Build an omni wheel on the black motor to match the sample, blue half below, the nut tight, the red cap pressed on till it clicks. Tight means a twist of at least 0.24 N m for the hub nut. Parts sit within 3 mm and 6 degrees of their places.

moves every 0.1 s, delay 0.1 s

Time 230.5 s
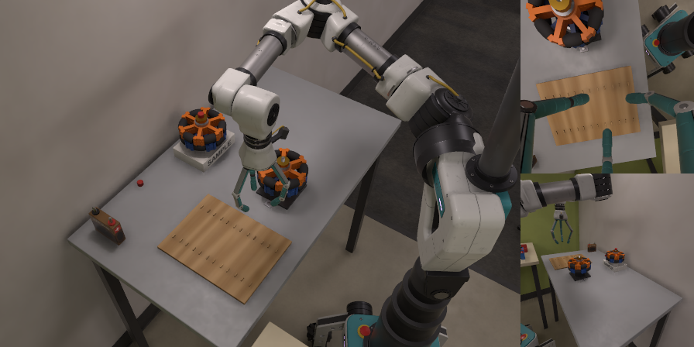C549 R492739436500600499530499404060t500464699i532519699m469518700e529661516

R469509517499459499500t500504500i496498500m503498500
R468510517499459500500t500507499i491495499m510494498
R468510517498458500500t500501500i499499500m502499500e499512502
R469510517499458499500t500506499i493495498m508496498
R469511517499458499500t500498501i503501501m496502501
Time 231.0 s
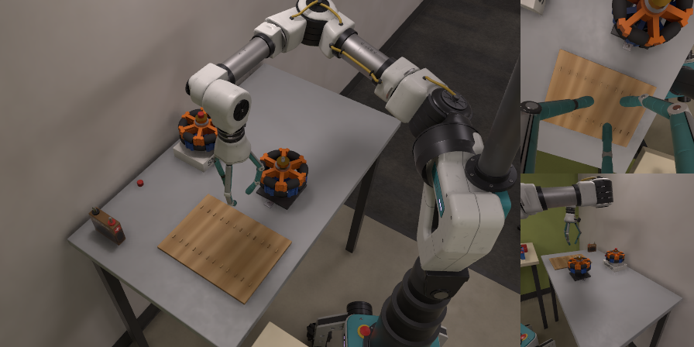C549 R479743443503600498577496437045t500470699i525515699m476514699e528668518

R469510516500459499500
R468510516500459499500
R469510516500458499500
R468510516500458499500
R469511516500458499500
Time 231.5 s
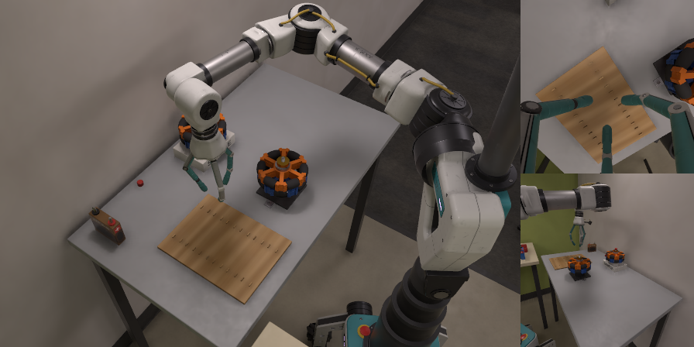C549 R466748451506600499599493491049t500469700i527515700m473515699e524672515

R469510516500459499500
R469511516501458499500
R469510516501458499500
R469510516501458499500e487504484
R470510516501459499500
